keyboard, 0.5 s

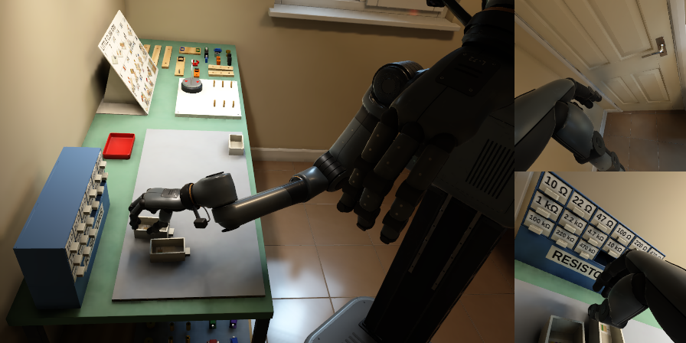R -203 731 698, -42 91 -4, -90 -41 15, 20, tips 16 29 124, 25 65 124, 6 65 124, -13 41 66. L 160 232 302, 0 100 0, 75 0 66, 96, tips 17 13 122, 29 -106 123, 6 -107 125, -18 -107 121. Camera 812, 6 61 79, 99 -11 0

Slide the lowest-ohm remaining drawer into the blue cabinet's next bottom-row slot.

R> d35 f11 w35 k4 q11 l14
